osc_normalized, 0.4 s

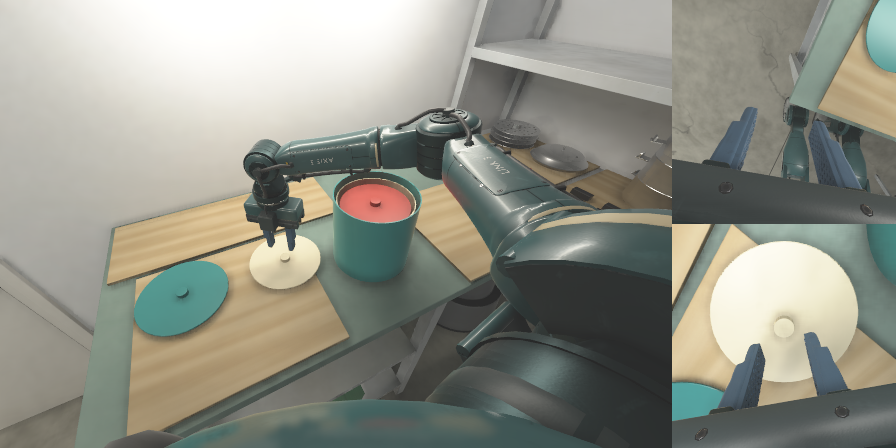R 526 -194 77, 0 0 -100, -74 -67 0, 39. L 420 274 282, 0 0 -100, 0 -100 0, 50. Base. Head -35 42. Camera 98 -48 526, 61 -43 -67, -57 -82 0

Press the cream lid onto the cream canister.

[0.011, -0.019, -0.226, 0.005, -0.004, 0.000, 0.29, 0.000, 0.000, 0.000, 0.000, 0.000, 0.000, 0.08, 0.000, 0.000, 0.000, 0.000, 0.000]
